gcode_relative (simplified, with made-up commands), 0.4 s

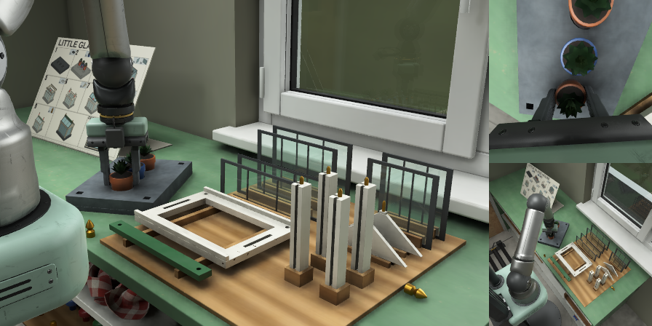R 422 334 829, 0 0 -100, 76 -65 0, 46. Camera -117 -582 1209, 66 68 -32, 72 -69 0

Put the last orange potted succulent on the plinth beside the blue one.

G91 G1 X0.1 Y0.0 Z0.7 A0.0 B0.0 C0.0 S36.5
